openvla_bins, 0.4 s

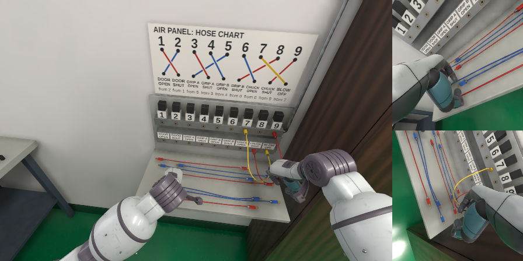R 324 213 670, 30 73 62, -47 -45 76, 12, tips 24 35 133, 26 81 135, 9 54 93. L -101 253 756, -20 69 69, -1 71 -71, 12, tips 24 -36 133, 26 -81 136, 9 -55 92. Base. Camera 708, 4 -78 -63

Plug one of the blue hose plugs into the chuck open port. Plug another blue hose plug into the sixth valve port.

133 155 138 144 160 175 26 128 128 128 128 128 128 128 128 128 128 128 128 128 128 128 25 128 128 128 128 128 128 128 128 128 128 128 128
